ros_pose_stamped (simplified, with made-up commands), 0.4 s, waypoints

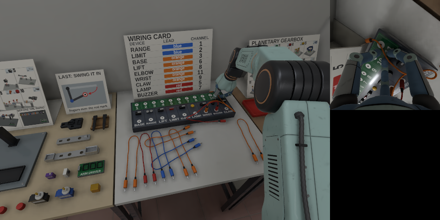R 637 -202 53, 28 1 -96, -96 -1 -28, 15, tips 0 -19 147, 13 7 147, -12 6 147. Base. Camera 62 195 598, 68 -13 -72, -19 -98 0
pose: {position: {x: 0.6371, y: -0.2016, z: 0.0532}, orientation: {x: -0.704, y: 0.696, z: -0.096, w: 0.104}}
gripper: {position: 0.0152}
thumb: {thumb_x: 0.0000, thumb_y: -0.0190, thumb_z: 0.1466}
index: {index_x: 0.0127, index_y: 0.0070, index_z: 0.1467}
middle: {middle_x: -0.0117, middle_y: 0.0062, middle_z: 0.1466}
base: {forward: 0.0000, left: 0.0000, turn_left: 0.000}

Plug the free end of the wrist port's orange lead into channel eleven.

pose: {position: {x: 0.6373, y: -0.2006, z: 0.0542}, orientation: {x: -0.705, y: 0.695, z: -0.095, w: 0.099}}
gripper: {position: 0.0140}
thumb: {thumb_x: 0.0000, thumb_y: -0.0183, thumb_z: 0.1465}
index: {index_x: 0.0113, index_y: 0.0063, index_z: 0.1464}
middle: {middle_x: -0.0115, middle_y: 0.0059, middle_z: 0.1466}
base: {forward: -0.0007, left: 0.0005, turn_left: 0.000}
